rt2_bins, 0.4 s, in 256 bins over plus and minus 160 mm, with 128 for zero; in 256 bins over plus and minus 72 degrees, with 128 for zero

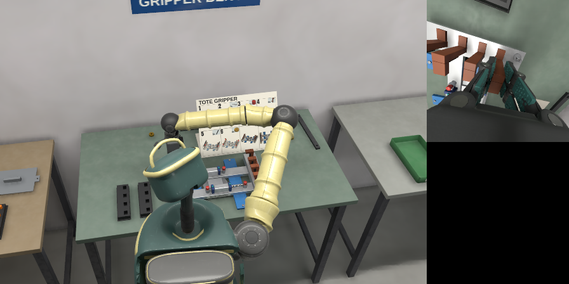R 611 43 138, 0 -1 -100, 100 9 0, 19. Base. Camera -804 13 1568, 73 -8 -68, -9 -100 2

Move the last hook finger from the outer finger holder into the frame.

0 128 128 117 128 128 128 231 128 128 128
